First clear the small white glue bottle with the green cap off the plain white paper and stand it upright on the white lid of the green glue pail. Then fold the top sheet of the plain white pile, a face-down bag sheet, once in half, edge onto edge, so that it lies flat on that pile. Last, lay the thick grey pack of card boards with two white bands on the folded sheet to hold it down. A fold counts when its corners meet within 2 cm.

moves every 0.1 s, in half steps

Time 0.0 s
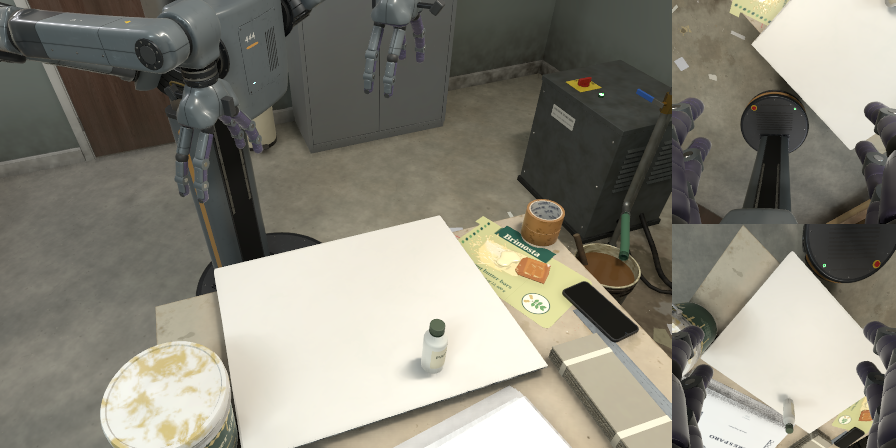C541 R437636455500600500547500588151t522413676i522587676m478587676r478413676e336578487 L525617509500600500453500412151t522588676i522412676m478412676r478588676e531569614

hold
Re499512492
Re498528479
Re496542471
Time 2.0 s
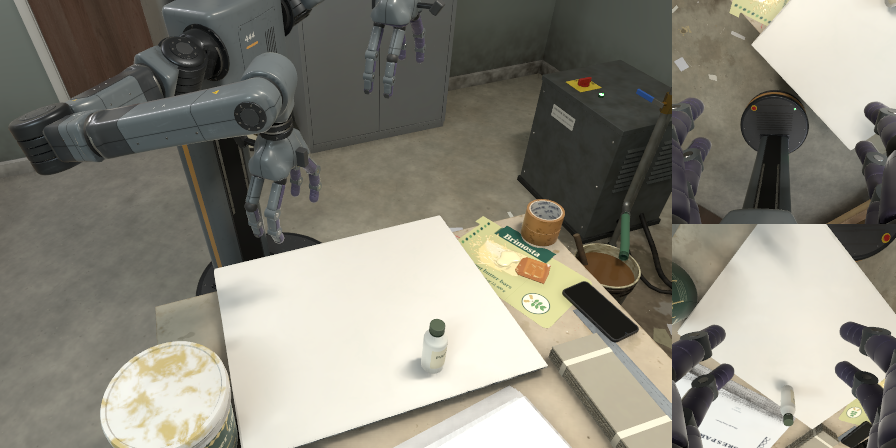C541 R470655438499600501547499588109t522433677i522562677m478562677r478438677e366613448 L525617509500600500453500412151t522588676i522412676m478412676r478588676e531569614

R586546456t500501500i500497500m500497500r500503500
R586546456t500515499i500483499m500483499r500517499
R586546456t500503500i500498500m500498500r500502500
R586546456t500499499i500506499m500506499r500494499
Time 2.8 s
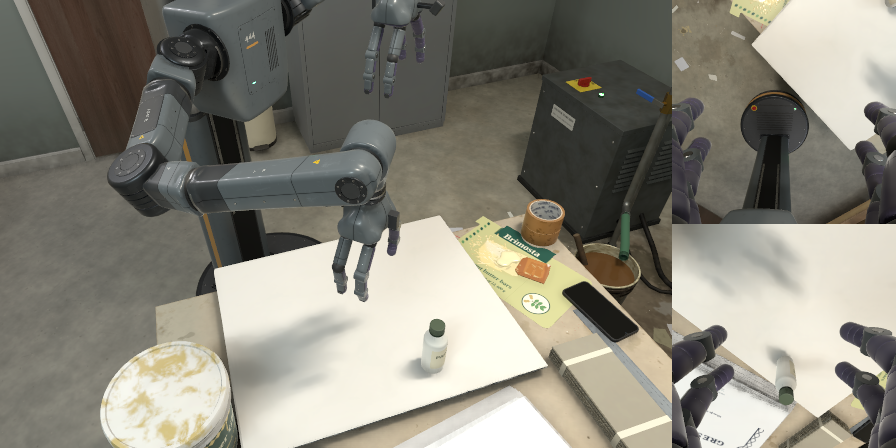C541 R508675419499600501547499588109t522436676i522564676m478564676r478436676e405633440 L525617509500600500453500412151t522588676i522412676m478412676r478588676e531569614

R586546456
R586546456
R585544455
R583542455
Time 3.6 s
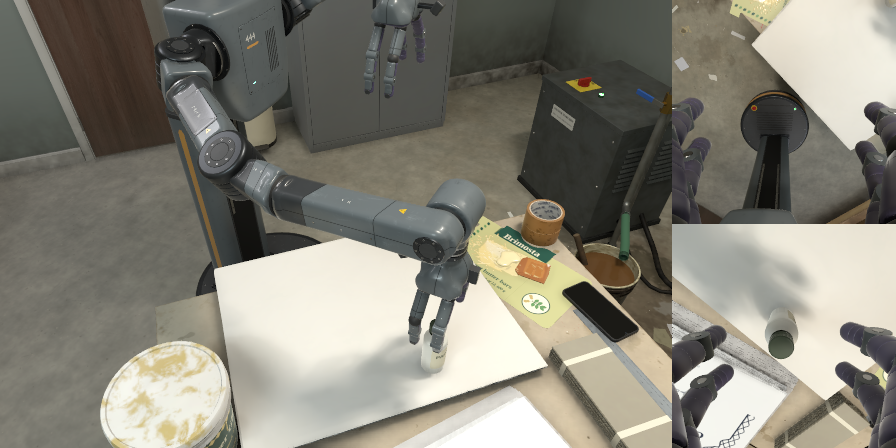C541 R538692404499600501547499588110t522435676i522564676m478564676r478436676e444633450 L525617509500600500453500412151t522588676i522412676m478412676r478588676e531569614

R506500493
hold
hold
hold
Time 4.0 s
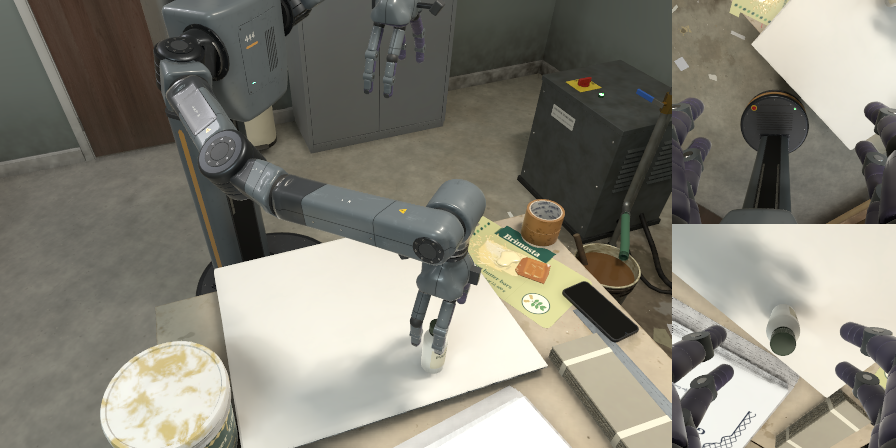C541 R539692403500600500547500588110t522435676i522564676m478564676r478436676e444633450 L525617509500600500453500412151t522588676i522412676m478412676r478588676e531569614

hold
R500518500
R500538500
R500554500
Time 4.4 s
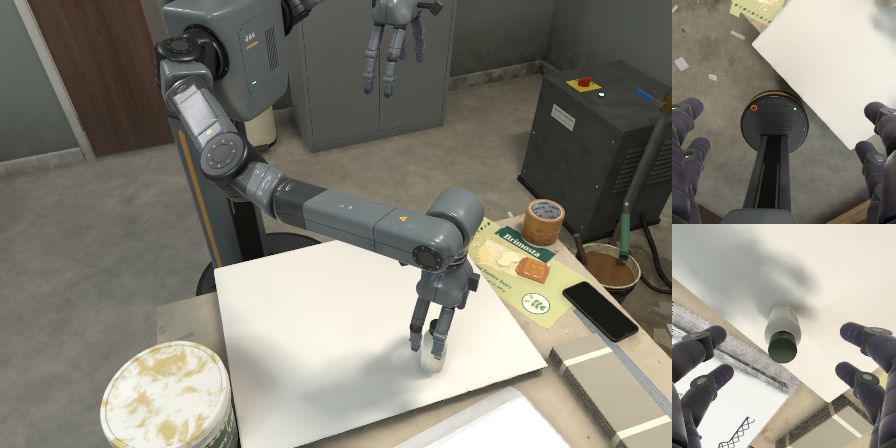C541 R539697403500600500547500588110t522435676i522564676m478564676r478436676e444635450 L525617509500600500453500412151t522588676i522412676m478412676r478588676e531569614

R500560500
R498564501
R500558500
R498548501
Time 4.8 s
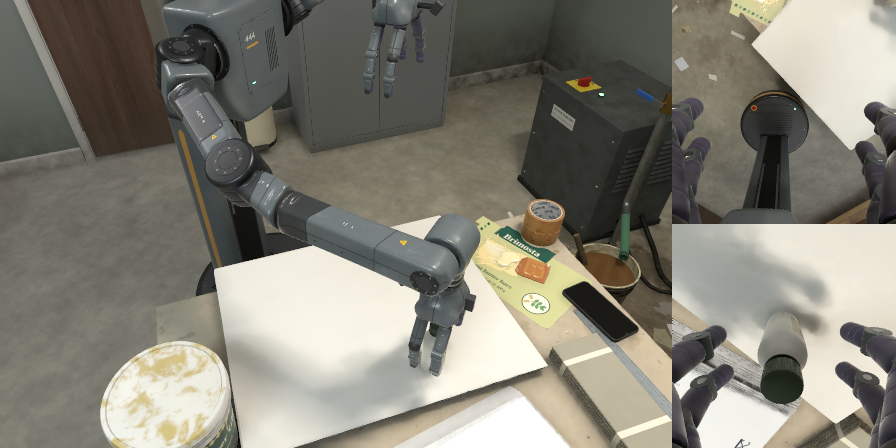C541 R539711403500600500547500588110t522435676i522564676m478564676r478436676e445639452 L525617509500600500453500412151t522588676i522412676m478412676r478588676e531569614

R498534501
R500518500
hold
hold
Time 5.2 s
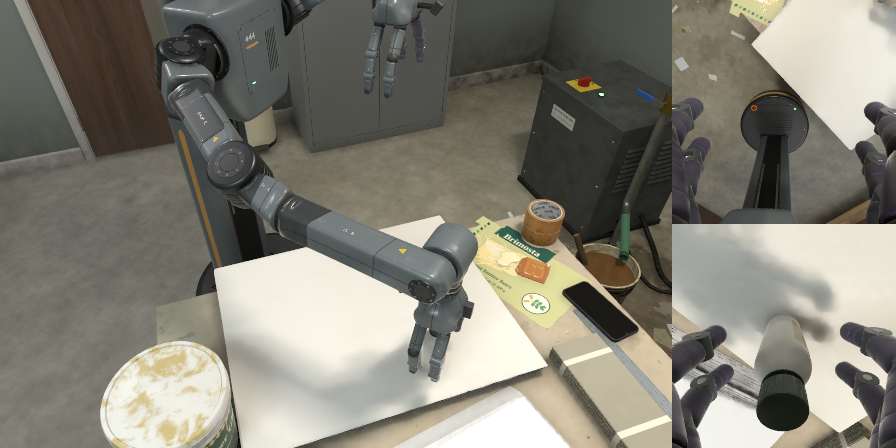C541 R539715403500600500547500588110t522435676i522564676m478564676r478436676e446641453 L525617509500600500453500412151t522588676i522412676m478412676r478588676e531569614

hold
hold
Rt500505500i500495500m500495500r500505500
Rt500513500i500487500m500487500r500513500
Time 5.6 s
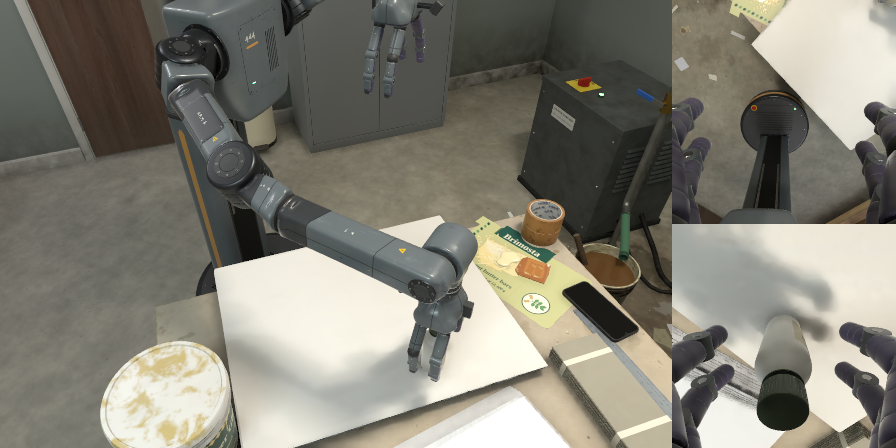C541 R539715403500600500547500588104t522438676i522562676m478562676r478438676e445641453 L525617509500600500453500412151t522588676i522412676m478412676r478588676e531569614

Ri500487500m500487500
Rt500508500i500487500m500487500r500512500
Rt500504500i500488500m500488500r500512500
Rt500503500i500488500m500488500r500512500
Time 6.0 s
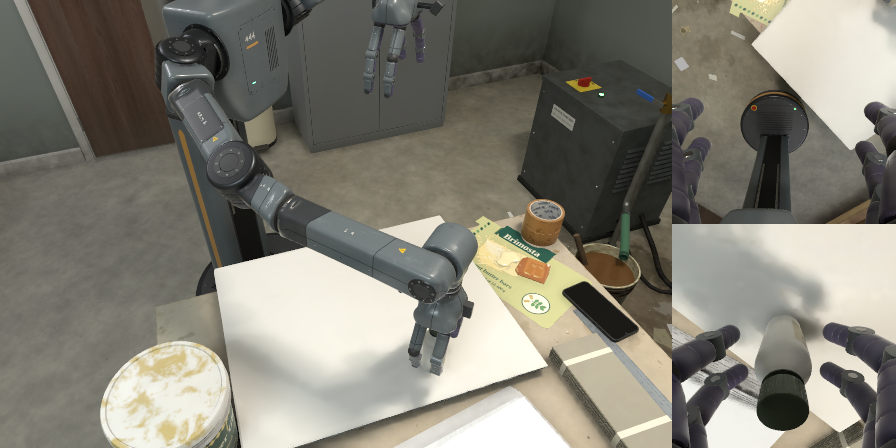C541 R539715403500600500547500588080t522449676i522547676m478547676r478452676e445641453 L525617509500600500453500412151t522588676i522412676m478412676r478588676e531569614

Rt500506500i500488500m500488500r500512500
Rt500511500i500488500m500488500r500512500
Rt500512500i500488500m500488500r500512500
Rt500512500i500488500m500488500r500512500
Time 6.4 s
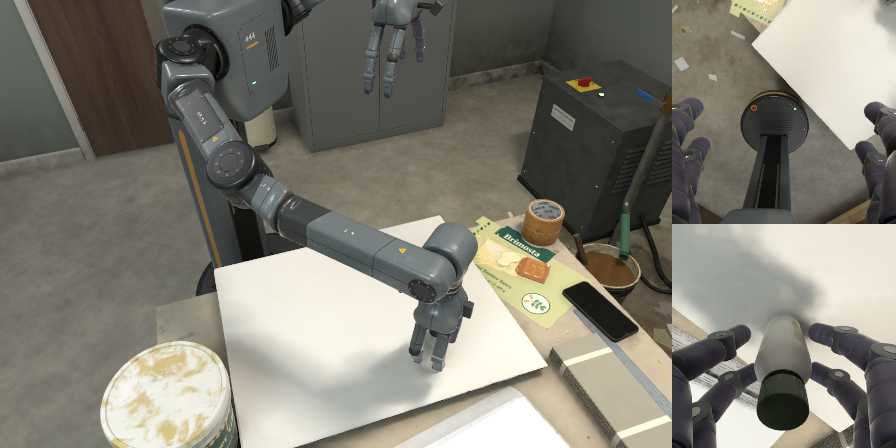C541 R539715403500600500547500588051t522461676i522531676m478531676r478468676e445641453 L525617509500600500453500412151t522588676i522412676m478412676r478588676e531569614

Rt500512500i500488500m500489500r500512500
Rt500512500i500488500m500488500r500512500
Rt500512500i500495500m500495500r500505500
Rt500512500i500501500m500495500r500499500
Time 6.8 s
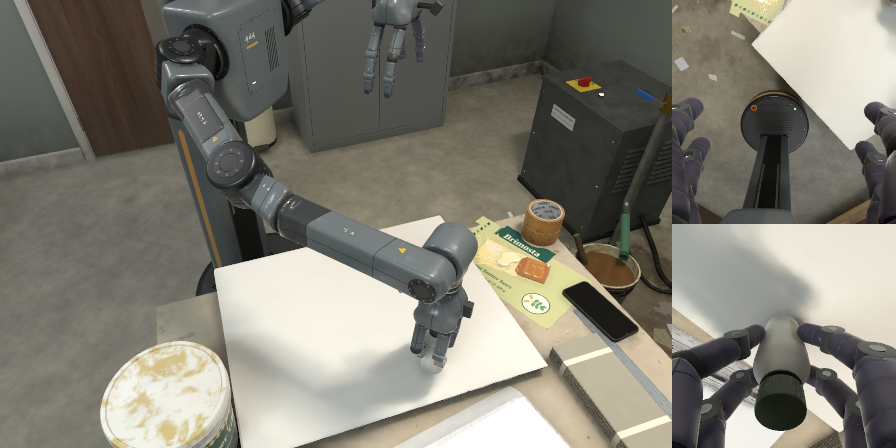C541 R539715403500600500547500588029t522474676i522522676m478520676r478477676e445641453 L525617509500600500453500412151t522588676i522412676m478412676r478588676e531569614

Rt500502499i500494498m500496499r500506498
Rt500505497i500483494m500487495r500515495
Rt500507496i500479492m500483493r500518494
Ri500483494m500485494r500516495
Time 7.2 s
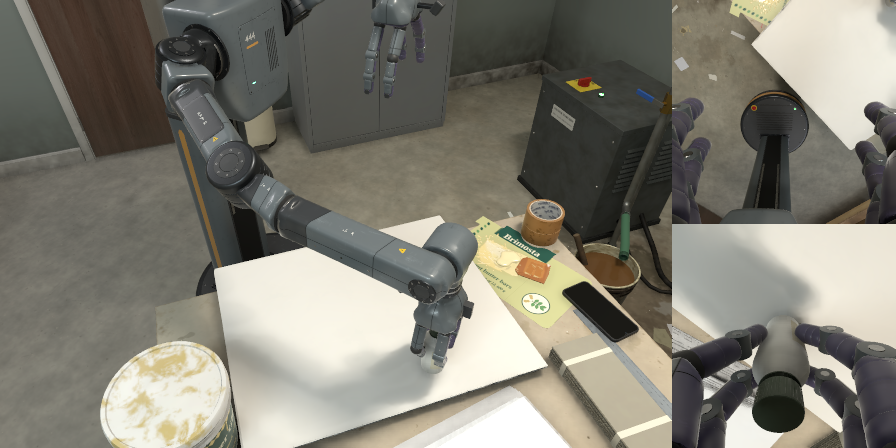C541 R539715403500600500547500588025t522476675i522520675m478518675r478479676e445641453 L525617509500600500453500412151t522588676i522412676m478412676r478588676e531569614

Rm500487495
Rr500516494
hold
R501496502 L501502502500498500500t500496500i500504500m500504500r500496500
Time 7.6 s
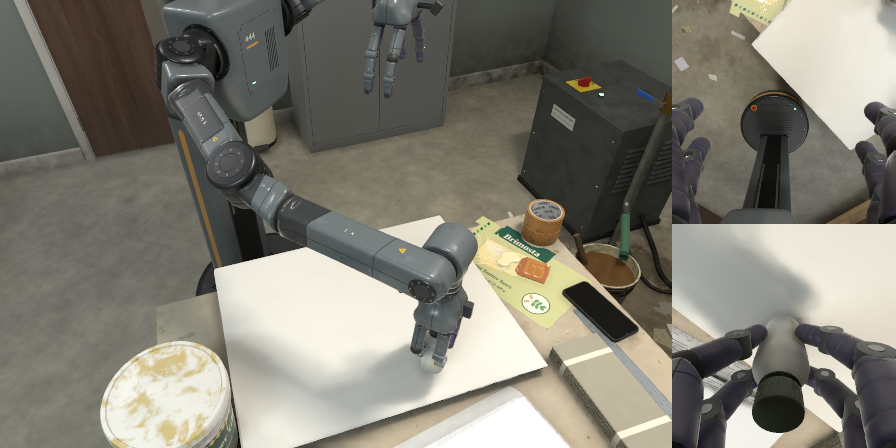C541 R539715403500600500547500588025t523476675i522520675m478518675r478479676e445641453 L525617509500600500453500412151t522587676i522413676m478413676r478588676e531569614

R498480501 L504512500503492501500t500495500i500505500m500505500r500495500
R493460499 L507522497506484504500t500495500i500505500m500505500r500495500
R480446493 L509532496508476508500t500497500i500504500m500504500r500496500
R464440487t499509497i500484494m500487495r500517494 L511540495508470508500t500497500r500497500
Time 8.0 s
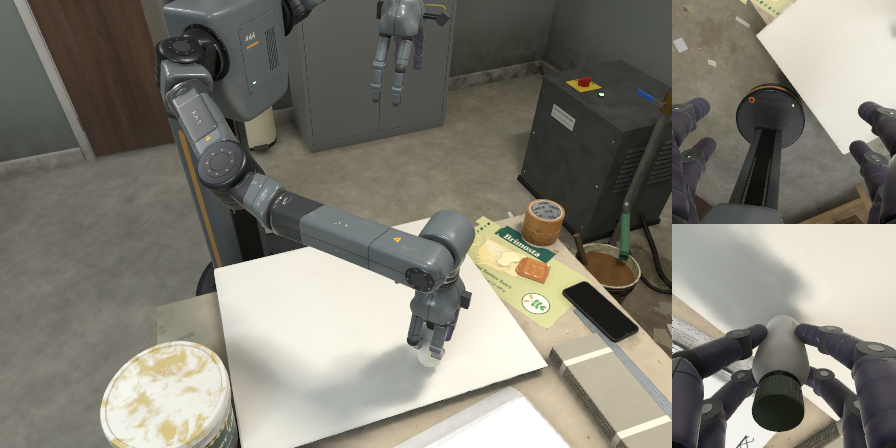C541 R536706402500600500547500588024t523476675i522519675m478517675r478479675e442639450 L527622509496600504466503406142t522581676i522419676m478419676r478581676e531570611

R452436486t499510496i500482493m500485494r500519493 L515546494509466507500t500495501i500509502m500509502r500491502
R448434485t499512495i500480492m500483493r500521491 L513546494510466509500t500499500i500501500m500501500r500499500
R445434484t499513495i500479491m500482492r500522491 L513546494510466509500t500496502i500509502m500509502r500491502
R445434483i500478491 L515546495510466509500t500501500i500497499m500497499r500503499
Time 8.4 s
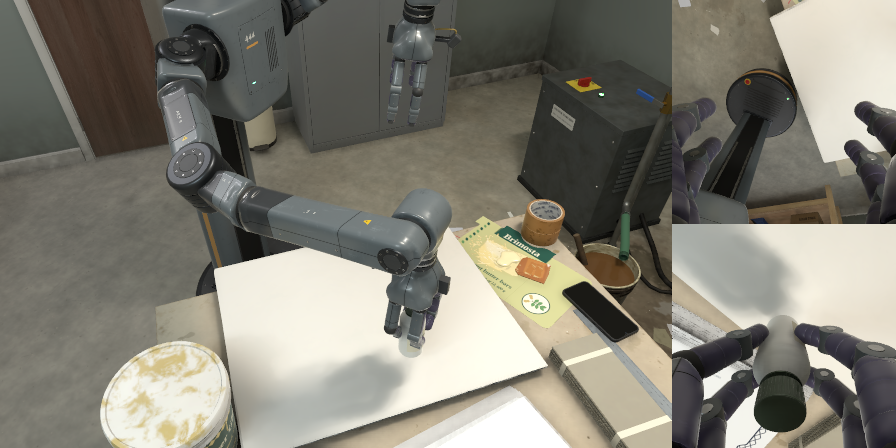C541 R525692399500600499547500588023t523477675i522519675m478517674r478480675e430636445 L530632507488599510492509401132t522577677i522426678m478426678r478574677e533575607

R443436483i500479491 L515548495510466509500t500501499
R443436483 L515548494510466509500
R442436482 L515546494510466509500i500497499m500497499r500503499
R440438482 L515546495509466507500e505522487
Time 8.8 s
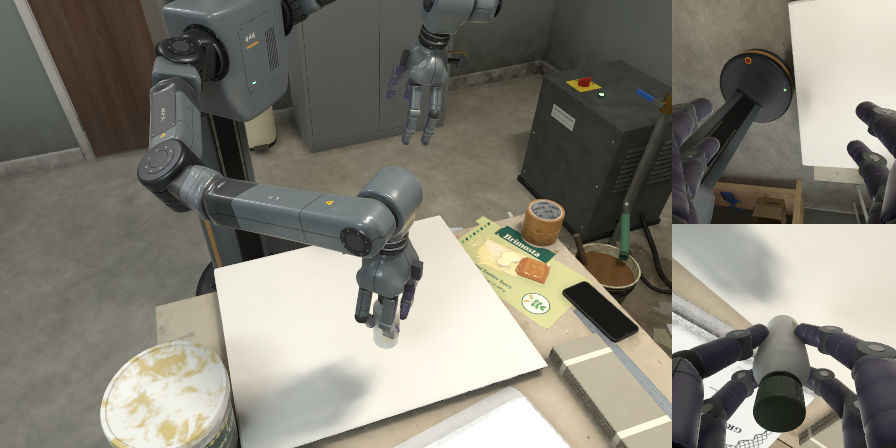C541 R513680395500600499547500588023t523477675i522519675m478517674r478480675e419632441 L532642506479597514514517402139t522579676i522421676m478421676r478579676e535581603

R436444482 L515546495509466507500e504520489
R430452480 L514546496510466509500
R425462478 L515548495510466509500
R422470477 L515548495510466509500
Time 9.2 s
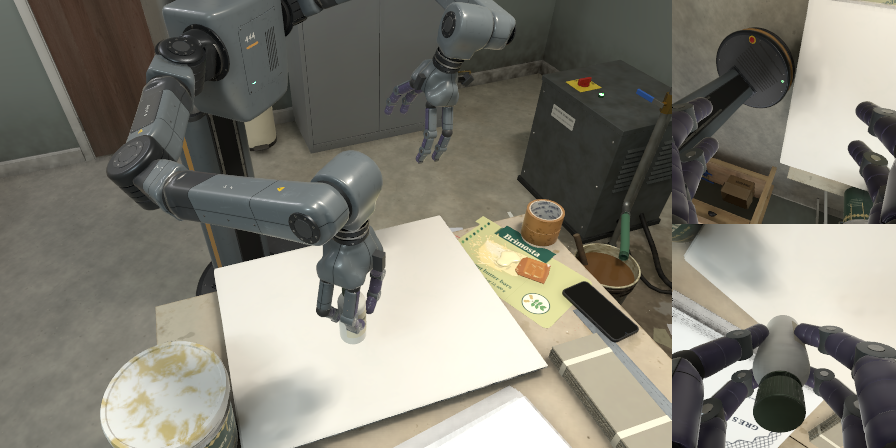C541 R498669391500600500547500588023t523477675i522519675m478517674r478480675e407628439 L535652505469594515537526411139t522579676i522420676m478420676r478579676e536587600

R422476475 L515546495510466509500
R420482476 L514546496508466508500
R418490477 L514546496508466508500
R415494476 L516548497510466509500
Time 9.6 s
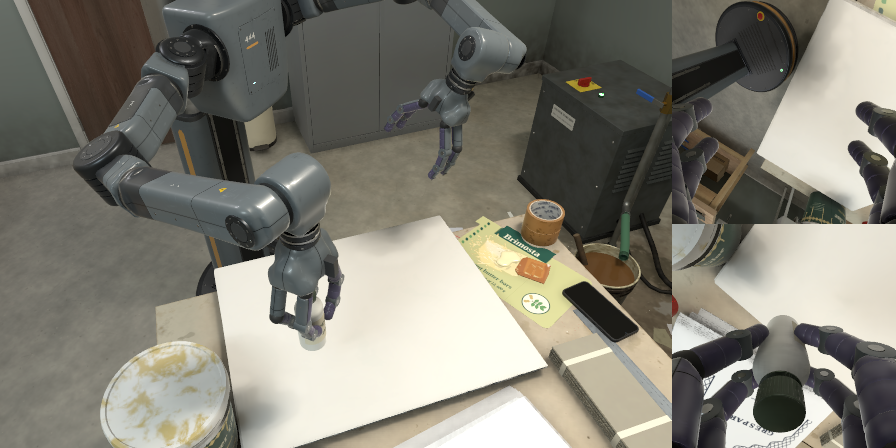C541 R478666385500600500547500588023t523477675i522519675m478517674r478480675e393625440 L539664504458590512559537428139t522579676i522420676m478420676r478580676e538594599

R415498476 L515548495510464509500
R417498475 L515548495509464507500
R417500475 L514546498509466507500
R417498475 L514546498510466509500
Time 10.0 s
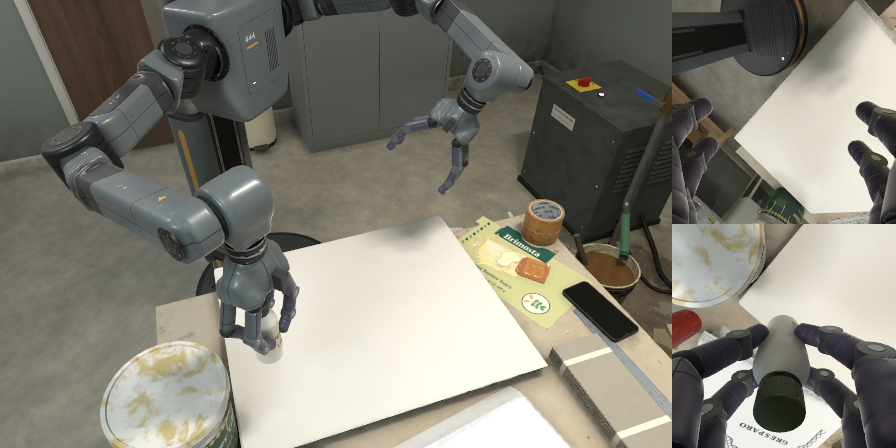C541 R460666379500600500547500588023t523477675i522519675m478517674r478480675e379621442 L542674503450586507573546450139t522579676i522420676m478420676r478580676e540602598

R418498477 L514546496510466509500
R418500477 L515548495510466509500
R415500476 L515548495509466507500e504526505
R415500476 L514548498508466508500e506524508
